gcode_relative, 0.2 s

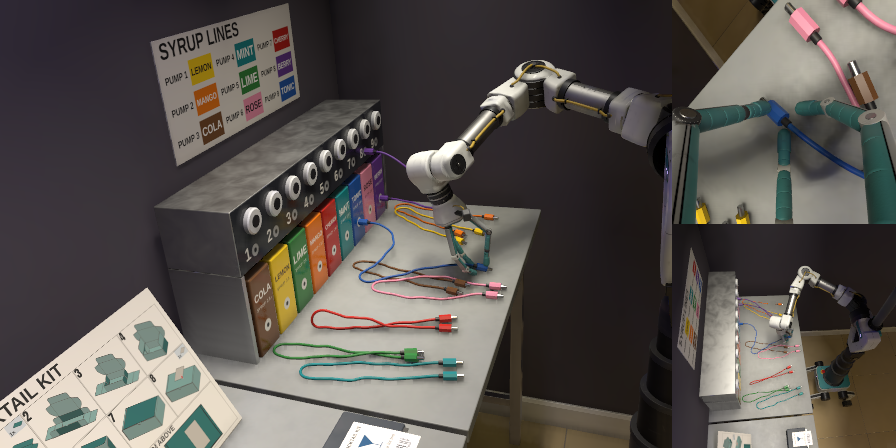R 458 -165 897, -36 -12 -92, 88 29 -38, 29, tips 0 -22 199, 18 10 200, -17 10 200. Base. Camera 143 1255 1681, 40 -82 -41, -91 -39 -10

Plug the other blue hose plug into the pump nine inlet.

G91 G1 X-2.5 Y-0.3 Z-2.0 A-1.2 B4.7 C-0.1 S22.2
M100 (thumb) 0.0 -4.4 0.0
M100 (index) -2.0 -1.0 0.0
M100 (middle) 2.0 -1.0 0.0
